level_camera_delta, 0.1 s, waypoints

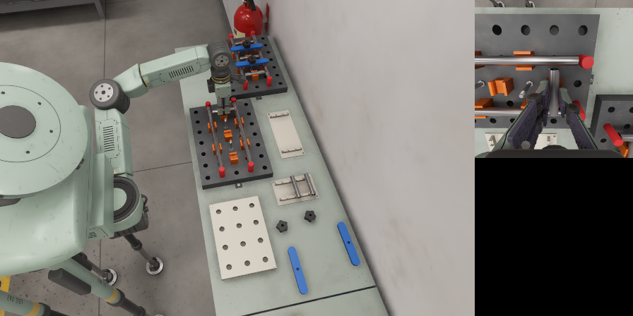R -55 918 823, 1 100 0, -20 0 98, 15. Base. Camera 1006, 0 84 55, 100 0 0

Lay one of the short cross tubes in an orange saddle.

R500509500500500500485 B500500500
